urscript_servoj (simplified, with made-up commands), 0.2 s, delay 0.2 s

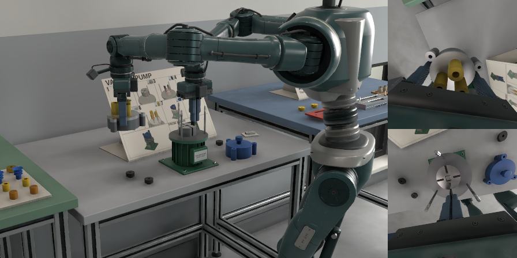R joints 94 3 -104 87 -85 77 112, 420 57 174, 0 -1 -100, -50 -87 1, 3. L joints 98 43 -104 76 -82 83 63, 553 281 221, 0 0 -100, 50 -86 0, 93. Torso joints 458. Base. Camera -211 1540 655, 37 -87 -31, -92 -39 0
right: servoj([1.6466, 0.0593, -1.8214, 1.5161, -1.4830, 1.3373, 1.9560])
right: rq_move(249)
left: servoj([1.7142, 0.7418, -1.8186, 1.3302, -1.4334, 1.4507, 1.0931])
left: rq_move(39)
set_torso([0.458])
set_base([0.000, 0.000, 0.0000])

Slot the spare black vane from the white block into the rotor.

right: servoj([1.6264, 0.0548, -1.8375, 1.5111, -1.5012, 1.3188, 1.9679])
right: rq_move(255)
left: servoj([1.7193, 0.7437, -1.8169, 1.3351, -1.4327, 1.4553, 1.0961])
left: rq_move(62)
set_base([0.000, 0.000, -0.0003])
